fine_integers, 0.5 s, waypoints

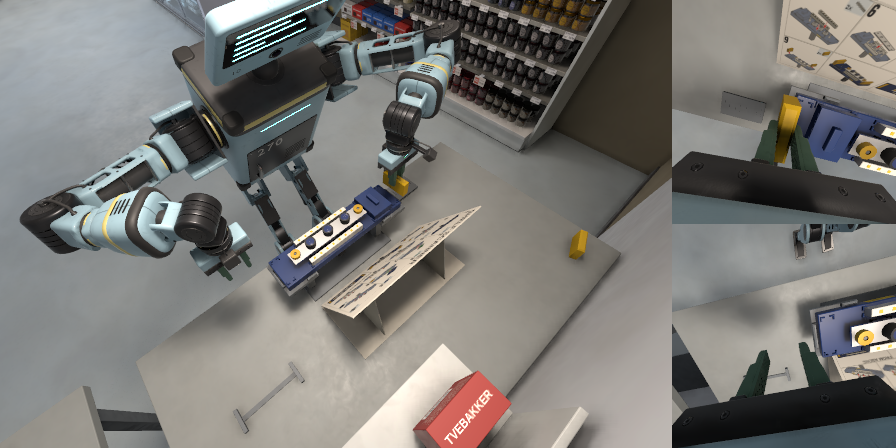R 410 -340 243, 0 0 -100, 0 100 0, 41. L 451 156 211, 1 1 -100, 5 -100 -1, 19. Base. Camera 833 -331 887, -46 32 -83, 64 76 -7
41048,-34008,24304,-71,-31412,-1,4144,45085,15643,21061,-31264,-773,-166,1873,0,0,0

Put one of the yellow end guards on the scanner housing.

41056,-33993,24297,-70,-31412,-7,4144,44038,13062,20302,-31371,108,-176,0,22,0,0
